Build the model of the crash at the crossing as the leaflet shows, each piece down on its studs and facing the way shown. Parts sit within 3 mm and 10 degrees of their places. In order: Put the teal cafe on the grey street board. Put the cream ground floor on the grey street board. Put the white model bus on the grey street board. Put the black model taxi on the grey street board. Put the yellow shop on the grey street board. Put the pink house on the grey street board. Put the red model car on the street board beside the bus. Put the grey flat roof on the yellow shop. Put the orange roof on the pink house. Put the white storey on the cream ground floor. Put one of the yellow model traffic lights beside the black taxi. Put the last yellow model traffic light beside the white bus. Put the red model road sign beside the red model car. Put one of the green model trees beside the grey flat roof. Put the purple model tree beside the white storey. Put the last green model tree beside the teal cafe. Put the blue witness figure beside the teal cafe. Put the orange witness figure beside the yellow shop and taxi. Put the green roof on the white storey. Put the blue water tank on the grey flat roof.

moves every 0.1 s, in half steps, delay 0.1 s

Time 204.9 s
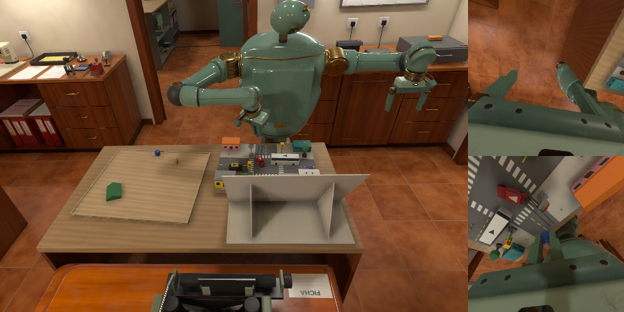C538 R523678515518595524421499561015e442626514 L664648502500600500400500502110e690621563

R601526516499496498500
R590544513499496498500
R574558511
R546558506
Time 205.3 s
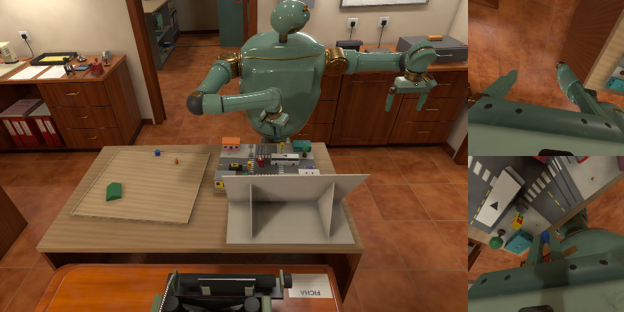C538 R544684518517595525419499558015e462632503 L664648502500600500400500502110e690621563

R522548504
R508530502
R502512501
hold
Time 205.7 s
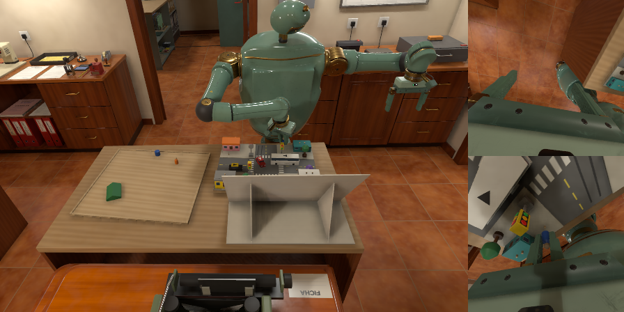C538 R550694518518595525419500558015e469638502 L664648502500600500400500502110e690621563

hold
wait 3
R499508502
R499514502
R499514502
